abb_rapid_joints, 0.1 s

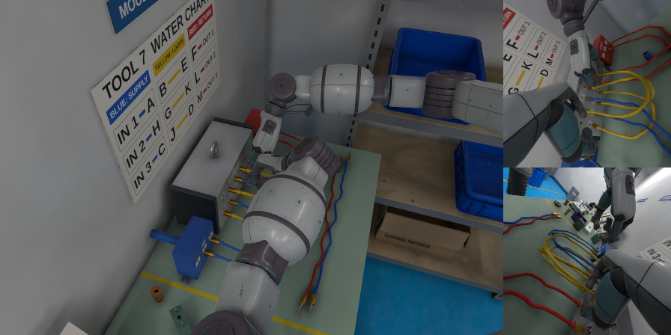R joints 59 45 -60 70 110 -69 -100, 723 -275 100, 23 16 -96, -23 97 11, 0, tips 24 42 133, 27 67 136, 9 54 89. L joints 68 15 -83 103 19 -88 45, 627 -129 164, 21 36 -91, -87 50 0, 12, tips 24 -35 133, 26 -81 136, 9 -54 93. Torso joints 570. Base. Camera 299 428 961, 37 -58 -73, -85 -53 0
T_ROB_R: MoveAbsJ [59.0,45.4,-60.3,69.9,110.5,-68.7,-99.9], vmax, fine, tool0;
T_ROB_R: g_MoveTo 0.0;
T_ROB_R: Set_thumb [24.3,42.4,133.0];
T_ROB_R: Set_index [27.4,67.2,135.7];
T_ROB_R: Set_middle [8.9,53.9,89.0];
T_ROB_L: MoveAbsJ [67.5,15.3,-83.4,102.6,19.3,-88.5,45.2], vmax, fine, tool0;
T_ROB_L: g_MoveTo 11.8;
T_ROB_L: Set_thumb [24.1,-35.5,133.0];
T_ROB_L: Set_index [25.8,-81.3,135.5];
T_ROB_L: Set_middle [8.8,-54.2,92.6];
Set_torso [569.9];
Set_base [0.0,0.0,0.0];

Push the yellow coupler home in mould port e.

T_ROB_R: MoveAbsJ [59.0,45.5,-60.3,69.9,110.5,-68.7,-99.9], vmax, fine, tool0;
T_ROB_R: Set_thumb [25.1,52.5,128.4];
T_ROB_R: Set_index [29.3,57.0,130.1];
T_ROB_R: Set_middle [8.9,53.9,85.0];
T_ROB_L: g_MoveTo 11.9;
T_ROB_L: Set_thumb [24.1,-35.4,133.0];
T_ROB_L: Set_index [25.8,-81.6,135.2];
T_ROB_L: Set_middle [8.8,-53.7,91.9];
Set_base [0.1,-0.1,0.0];
